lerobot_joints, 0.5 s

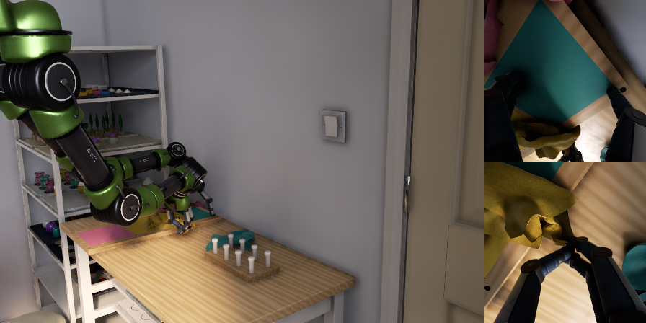R joints -24 24 75 41 -97 71, 566 79 809, 22 15 -96, 67 -74 3, 0, tips 0 6 140, 12 8 150, -12 -7 142. L joints 4 31 63 -147 73 -60, 693 209 810, 0 1 -100, 62 -79 -1, 126, tips 0 74 143, 12 -73 145, -12 -73 145. Torso joints 600. Base. Camera -204 -1303 1383, 59 78 -21, 80 -60 -3
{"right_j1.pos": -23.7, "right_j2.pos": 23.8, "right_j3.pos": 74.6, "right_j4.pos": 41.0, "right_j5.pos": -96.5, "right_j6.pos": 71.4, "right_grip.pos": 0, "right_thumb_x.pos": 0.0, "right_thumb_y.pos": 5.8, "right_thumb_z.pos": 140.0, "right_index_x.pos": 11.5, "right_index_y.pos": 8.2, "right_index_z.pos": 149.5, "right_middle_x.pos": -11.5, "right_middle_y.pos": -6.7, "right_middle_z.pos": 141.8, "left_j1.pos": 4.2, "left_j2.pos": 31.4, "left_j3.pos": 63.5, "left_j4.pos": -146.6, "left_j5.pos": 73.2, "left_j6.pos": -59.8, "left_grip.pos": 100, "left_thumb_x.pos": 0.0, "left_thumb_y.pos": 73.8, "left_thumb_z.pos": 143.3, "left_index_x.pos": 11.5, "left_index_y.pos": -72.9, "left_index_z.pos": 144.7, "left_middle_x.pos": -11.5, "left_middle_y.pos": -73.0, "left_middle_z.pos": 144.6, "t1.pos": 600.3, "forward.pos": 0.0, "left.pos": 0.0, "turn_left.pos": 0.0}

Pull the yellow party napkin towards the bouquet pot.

{"right_j1.pos": -23.4, "right_j2.pos": 23.0, "right_j3.pos": 75.4, "right_j4.pos": 40.7, "right_j5.pos": -97.6, "right_j6.pos": 72.7, "right_grip.pos": 0, "right_thumb_x.pos": 0.0, "right_thumb_y.pos": 26.4, "right_thumb_z.pos": 124.5, "right_index_x.pos": 11.5, "right_index_y.pos": -25.3, "right_index_z.pos": 128.9, "right_middle_x.pos": -11.5, "right_middle_y.pos": -22.2, "right_middle_z.pos": 131.1, "left_j1.pos": 4.7, "left_j2.pos": 31.2, "left_j3.pos": 61.0, "left_j4.pos": -145.6, "left_j5.pos": 71.3, "left_j6.pos": -62.2, "left_grip.pos": 91, "left_thumb_x.pos": 0.0, "left_thumb_y.pos": 67.6, "left_thumb_z.pos": 145.6, "left_index_x.pos": 11.5, "left_index_y.pos": -67.0, "left_index_z.pos": 146.9, "left_middle_x.pos": -11.5, "left_middle_y.pos": -67.2, "left_middle_z.pos": 146.8, "t1.pos": 599.1, "forward.pos": 0.0, "left.pos": -0.1, "turn_left.pos": 0.0}
